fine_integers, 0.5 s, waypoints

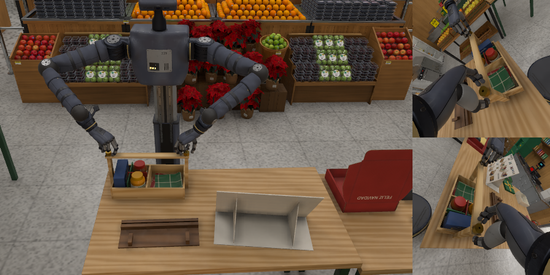R 454 -225 221, 0 0 -100, 30 95 0, 40, tips 15 19 125, 23 75 126, 6 74 125, -10 41 65, -22 39 59. L 449 143 222, 0 1 -100, -12 99 1, 40, tips 15 -20 124, 24 -74 125, 7 -74 125, -10 -40 66, -21 -39 59. Base. Camera 1832 193 1231, -83 3 -56, 1 100 2
45428,-22452,22125,4723,31058,-37,4024,1483,1922,12467,2345,7469,12564,604,7424,12546,-968,4115,6501,-2150,3932,5940,44913,14322,22160,1929,-31338,-95,3951,1503,-1959,12401,2365,-7412,12500,667,-7408,12492,-984,-4047,6579,-2103,-3934,5894,0,0,0

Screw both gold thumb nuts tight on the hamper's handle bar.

45426,-22429,22104,-3561,31226,23,4031,1490,1885,12469,2329,7461,12565,602,7431,12542,-969,4027,6560,-2141,3955,5911,44763,14242,22104,9913,-29782,-98,3997,1495,-1965,12405,2366,-7416,12491,670,-7396,12492,-986,-4055,6551,-2068,-3937,5901,-3,-1,-2
